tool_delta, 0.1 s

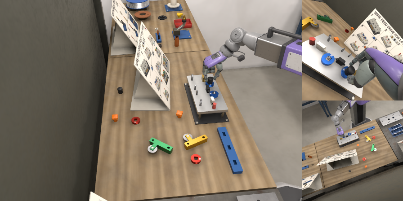R 249 724 955, 0 100 0, -100 0 -7, 12, tips 9 24 122, 21 68 123, 6 34 82, -8 30 76, -17 31 65. Base. Camera 834, -3 67 75, 100 5 0

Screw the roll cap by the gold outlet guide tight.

R500500500500500500490t487508500i511493500m500500500r500500500l500500500 B500500500
